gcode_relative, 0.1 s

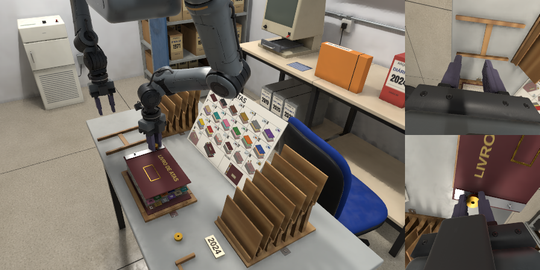R 48 77 110, 0 0 -100, -91 -42 0, 23. L -60 333 163, 0 -14 -99, 100 0 0, 41. Base. Camera -231 -797 773, 40 72 -57, 88 -48 0

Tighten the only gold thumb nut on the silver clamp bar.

T1 G91 G1 X0.0 Y0.0 Z0.0 A0.0 B0.0 C0.0 S0.0
